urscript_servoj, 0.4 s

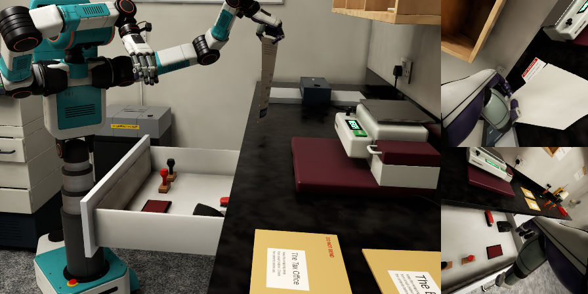R joints 130 13 -83 106 -92 97 -88, 443 86 1120, 0 0 -100, 100 0 0, 93, tips 15 -10 122, 21 103 119, 4 105 123, -13 105 119, -28 101 98. L joints 126 69 -75 81 48 -108 28, 499 582 1201, -8 28 -96, -74 -66 -13, 0, tips 17 -39 103, 20 -52 103, 7 -33 70, -8 -29 64, -17 -31 56. Torso joints 288. Camera 1668 -584 1354, -74 59 -32, 62 79 1
servoj([2.2771, 0.2289, -1.4433, 1.8429, -1.6116, 1.6971, -1.5347]) # right
rq_move(0) # right
set_thumb([0.015, -0.010, 0.122]) # right
set_index([0.021, 0.103, 0.119]) # right
set_middle([0.004, 0.105, 0.123]) # right
set_ring([-0.013, 0.105, 0.119]) # right
set_little([-0.028, 0.101, 0.098]) # right
servoj([2.1931, 1.1964, -1.3080, 1.4178, 0.8320, -1.8853, 0.4909]) # left
rq_move(255) # left
set_thumb([0.017, -0.039, 0.103]) # left
set_index([0.020, -0.052, 0.103]) # left
set_middle([0.007, -0.033, 0.070]) # left
set_ring([-0.008, -0.029, 0.064]) # left
set_little([-0.017, -0.031, 0.056]) # left
set_torso([0.288])

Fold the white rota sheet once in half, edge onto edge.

servoj([2.1634, 1.2125, -1.2491, 1.3713, 0.9791, -1.7200, 0.2425]) # left
rq_move(254) # left
set_thumb([0.018, -0.045, 0.100]) # left
set_index([0.021, -0.046, 0.097]) # left
set_ring([-0.009, -0.029, 0.063]) # left
set_little([-0.016, -0.031, 0.057]) # left
